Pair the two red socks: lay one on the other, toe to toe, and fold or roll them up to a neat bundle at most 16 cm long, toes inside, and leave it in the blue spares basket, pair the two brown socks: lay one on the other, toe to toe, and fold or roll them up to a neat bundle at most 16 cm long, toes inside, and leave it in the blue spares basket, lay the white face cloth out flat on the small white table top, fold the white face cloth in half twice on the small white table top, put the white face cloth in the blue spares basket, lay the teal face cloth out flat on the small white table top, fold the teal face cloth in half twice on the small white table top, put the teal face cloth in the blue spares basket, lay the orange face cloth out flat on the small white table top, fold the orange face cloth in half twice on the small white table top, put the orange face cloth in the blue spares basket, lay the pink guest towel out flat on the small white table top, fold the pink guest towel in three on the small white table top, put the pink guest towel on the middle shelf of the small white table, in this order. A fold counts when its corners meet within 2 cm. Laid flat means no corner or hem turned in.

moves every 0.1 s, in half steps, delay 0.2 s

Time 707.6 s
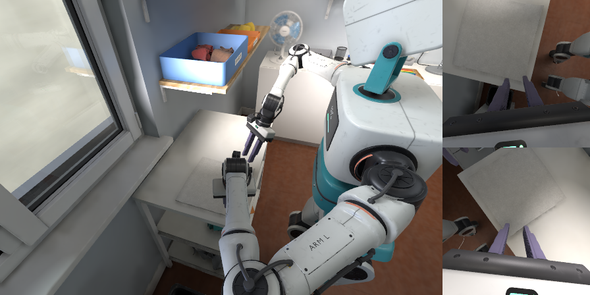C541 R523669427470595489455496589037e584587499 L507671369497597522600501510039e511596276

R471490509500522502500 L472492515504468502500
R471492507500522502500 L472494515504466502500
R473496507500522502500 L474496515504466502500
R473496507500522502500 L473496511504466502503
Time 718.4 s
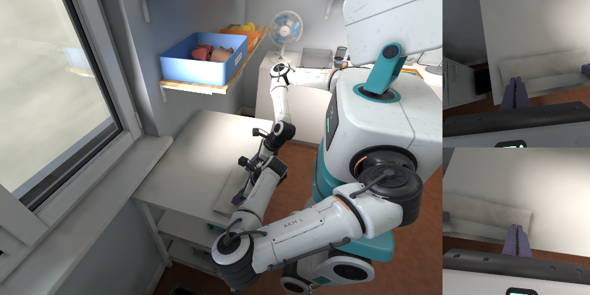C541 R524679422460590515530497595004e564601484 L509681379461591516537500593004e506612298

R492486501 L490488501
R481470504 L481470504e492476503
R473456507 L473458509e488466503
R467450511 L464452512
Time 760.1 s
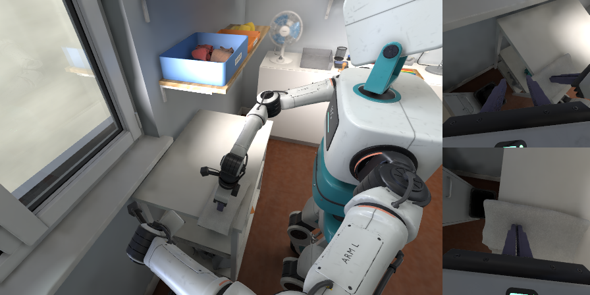C541 R493687376488599508530496595004e543608435 L457663341496585553566463565056e520584262

L521520494513490471500
L523520492513490473504
L525524493513488473500
L526524497515486473500
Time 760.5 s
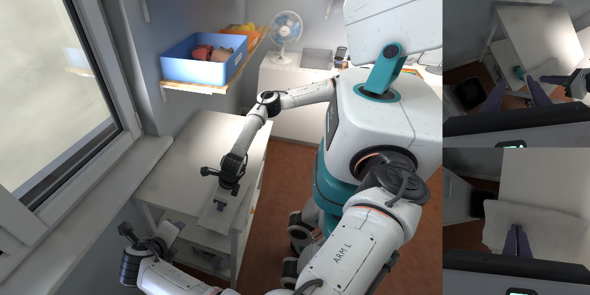C541 R493687376488599508530496595004e543608435 L461666339510578562551443564060e519588264

L528530499517488474500
L530534499519490476500
L536538504522490478500
L541542508524492480504
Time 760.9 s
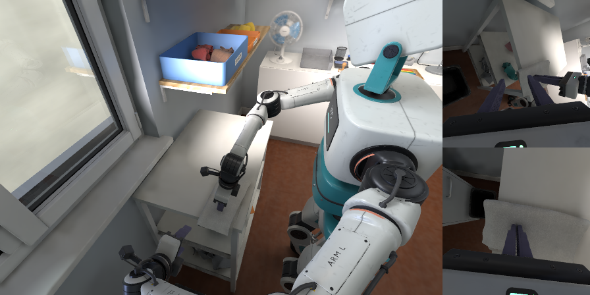C541 R493687376488599508530496595004e543608435 L467672338519567572532427560060e519593264

L545550515526494483500
L548554523528496483500
L547550535528496485500
L541544547523498488497
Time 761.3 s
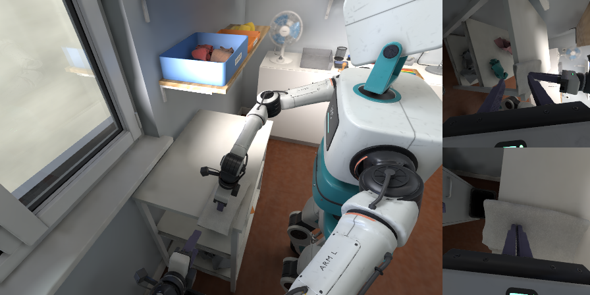C541 R493687376488599508530496595004e543608435 L476682341524549584517413546063e520603266

L533534546517500494500e495540528
L522522537510500497500
L510510521
hold
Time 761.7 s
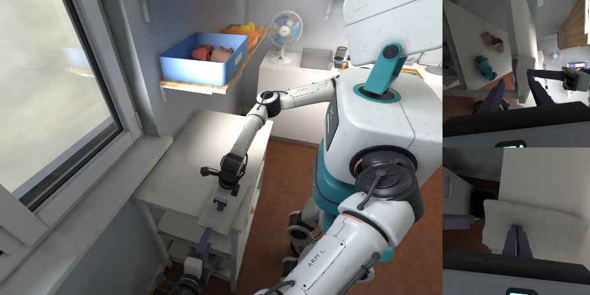C541 R493688376488599508530496595004e543608435 L485691350526533591509406532061e519615272

L500500500
hold
hold
hold
L505500509
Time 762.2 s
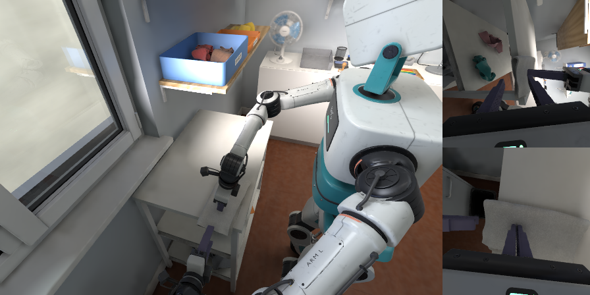C541 R493687376488599508530496595004e543608435 L485691351526532591509405531061e519616273

L512498519500500500503
L519498530
L518498536500500500497
L515498530
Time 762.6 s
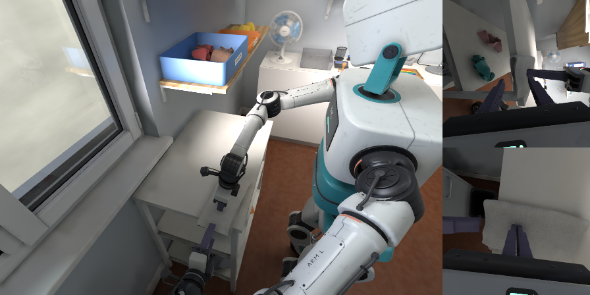C541 R493687376488599508530496595004e543608435 L487691354526532591509405531061e519616272

L512498519
L505500509
hold
L500500500
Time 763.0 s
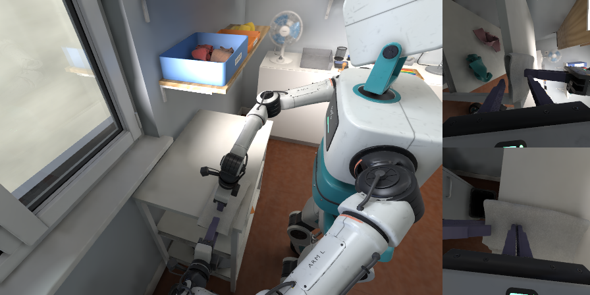C541 R493687376488599508530496595004e543608435 L491691360526532591509405531058e520616271

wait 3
L500498502500500500473
L500496502500500500460
L500496502500500500460
L500496502500500500460
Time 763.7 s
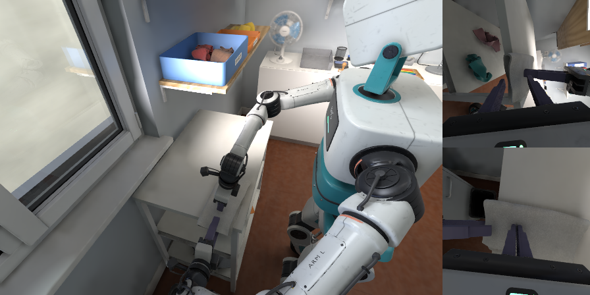C541 R493687376488599508530496595004e543608435 L491690360526532591509405531058e520615271

L500498500500500500463
hold
hold
hold
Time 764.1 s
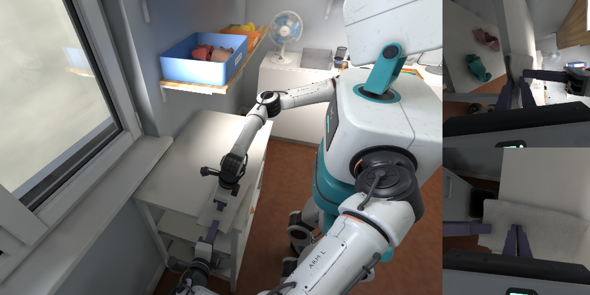C541 R493687376488599508530496595004e543608435 L491690360526532591509405531019e520615271

hold
hold
hold
hold
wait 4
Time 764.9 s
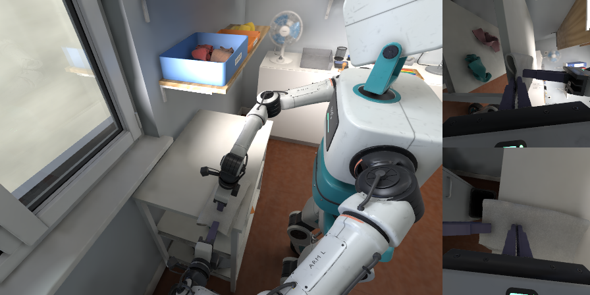C541 R493687376488599508530496595004e543608435 L491690360526532591509405531007e520615271

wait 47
R503482510498500500506
R506462519498500502514 L498500498
R509446529500500504500 L500496498498500500500
R514438536502500504515 L500492498496500502500
R517444550504498504500 L502486500494500503500
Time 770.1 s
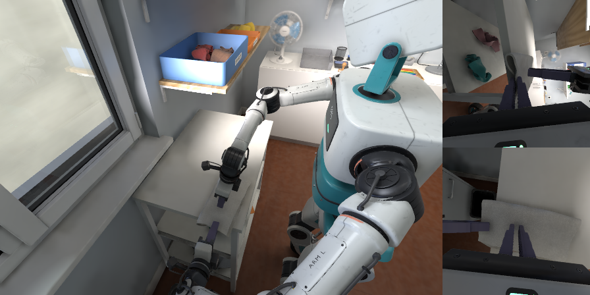C541 R495682379487599507530497595018e542606439 L490690360526532591509405531007e520615271

R519458564503498506508 L502480504490500503500
R523468571501496506500 L503472510483500504500
R522472573501494506506 L506466515479502506500
R522476573503494506500 L508462517477502508500
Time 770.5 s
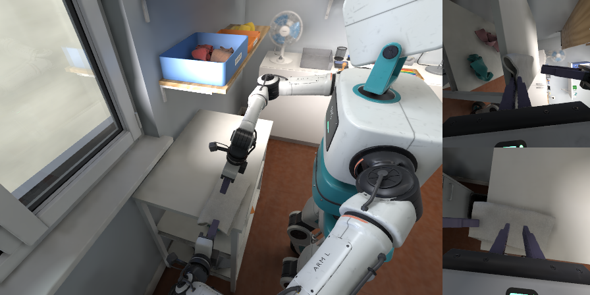C541 R499671391481598508529497596035e544599453 L491686360525539589511408537007e520611268

R524482573503494506504 L506460519473502509500
R526486575503492506500 L505460525471502509500e488432499
R526486577503492506500 L507460529471502511500
R523488569504492504500 L509464529469504511500
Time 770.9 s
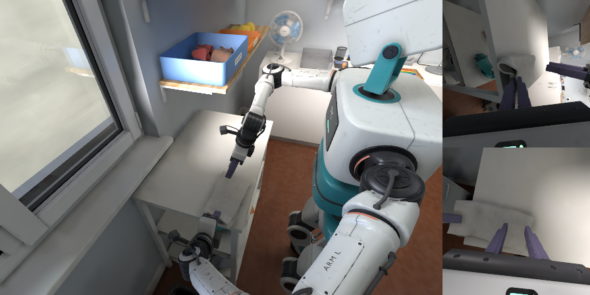C541 R504666407475596509524497597045e551595470 L492678365523556579517417554007e520599264

R518488560502492504503 L511468527469502511500e477436528
R512490556501494506500 L511470527468500513500e476438536
R510492555501494506500 L515470528466500513500e473434547
R510494553501494506500 L515470530466502513500e469432563
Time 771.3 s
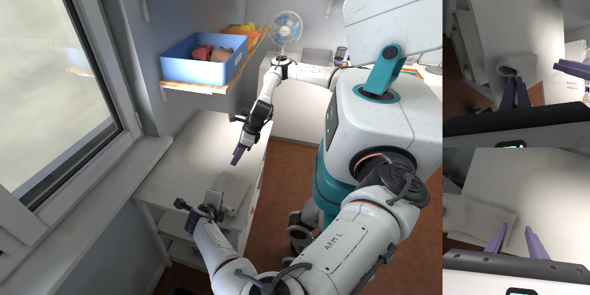C541 R509663422470595508518497598048e562593484 L495670371518575564525434571007e516584268

R510496553502494504500 L513476530466502513500e470432573
R510494555502492504500 L513482530466500513500e473440582
R510492559501490506505 L514484534468502513500e477450588
R514494562501488506500 L513490544470504517500e476468594
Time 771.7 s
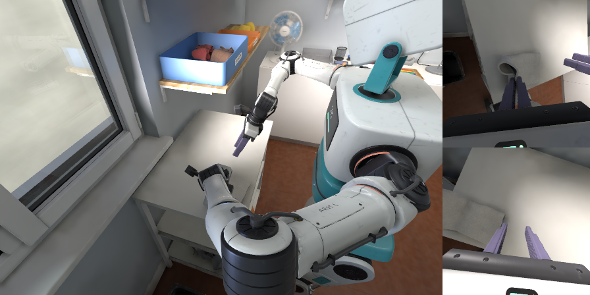C541 R512661434466594508513497599048e574591493 L498665378510590543532456584007e510569280

R515498564501488506500 L513498548474504521500e477484598
R514498558499490506500 L513506546474502519500e481492603
R513496552500490504505 L512508541472500517500e490488614
R510498553502488504497 L516518542470500515500
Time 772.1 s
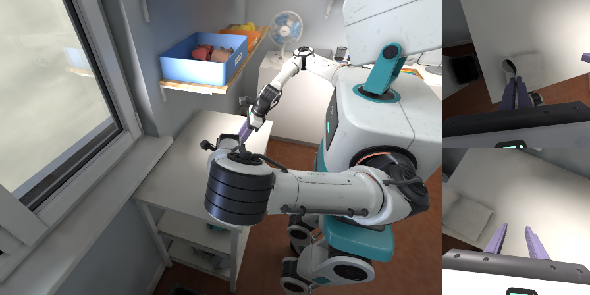C541 R515660447460592505505496600053e590590502 L501664387497598522539481590007e505562301

R510498557501486506500 L519528546471502511500
R512500558499484506500 L523534551477504508500
R510498557500482504507 L525540549481504508500
R507498549500482504500 L523548549485504510500
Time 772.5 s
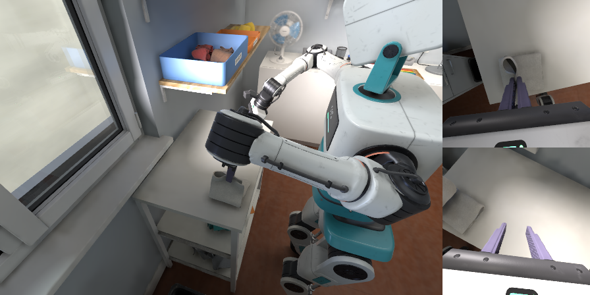C541 R518660461456590500493496600050e610589507 L506670398487599499541507591007e505562334

R503498543500484504500 L519550548487504511500
R503500532500488504500 L516542538489504511500
R499500524500492502500 L513530528491504507500
R501500512 L507514513e508520521
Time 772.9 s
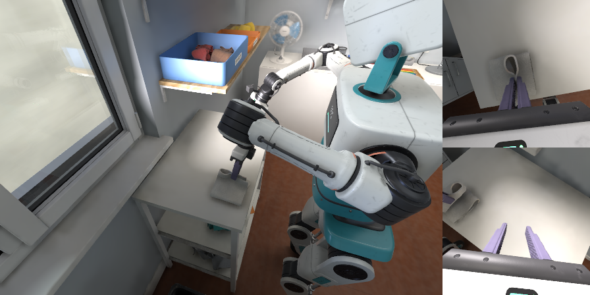C541 R519659469454589495482496598050e619589507 L510679407480597489542519589007e510568350

R500500504 L502504504e498510500
hold
hold
L502504504500500502500e500508502
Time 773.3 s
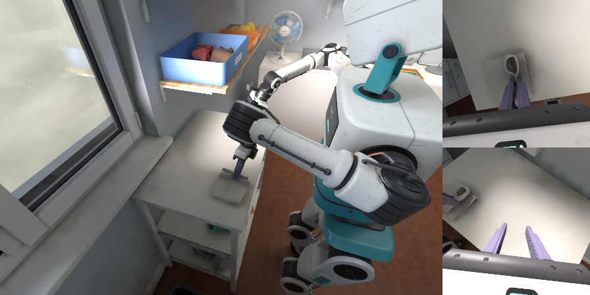C541 R519659472454588494480496598050e621589507 L512682410478597486543522588007e512573357

L501508506e498518502
L505512511e499524506
L507514511498500500500e501526508
L507510509498500502500e503524510
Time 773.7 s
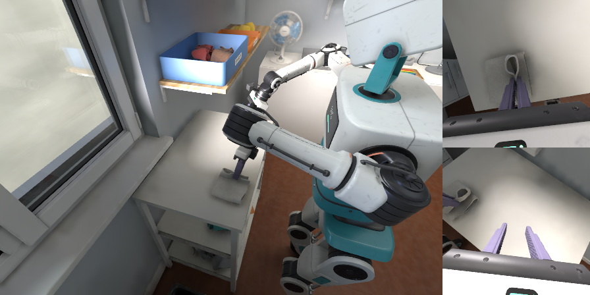C541 R519659472454588494480496598050e621589507 L512683411477596486543522588007e512575357

L505506507e501518506
Le500510502
hold
L500500500
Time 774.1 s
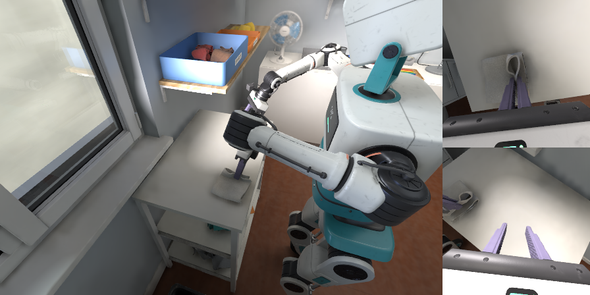C541 R519659472454588494480496598050e621589507 L513685413477596485542524587007e512580358

hold
L500500500498500500521
hold
L502500500500500500500
L500500500
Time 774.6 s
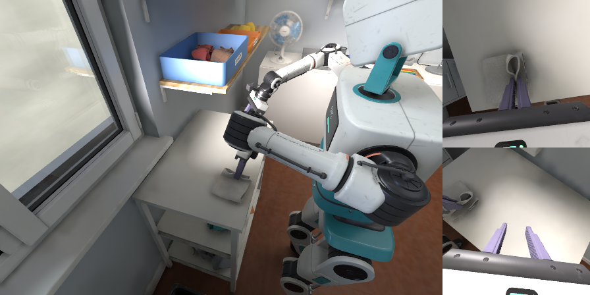C541 R519659472454588494480496598050e621589507 L513685413477596485542524587015e512581358

hold
hold
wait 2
L500484502500500500503
L500464504502500498508
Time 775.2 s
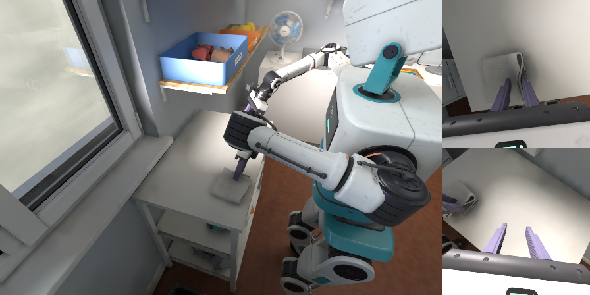C541 R519659472454588494480496598050e621589507 L513685413477596485542524587028e512581358

L499448506504500498500
L500440504506500499510
L493442491512502499500
L484450476518502500500
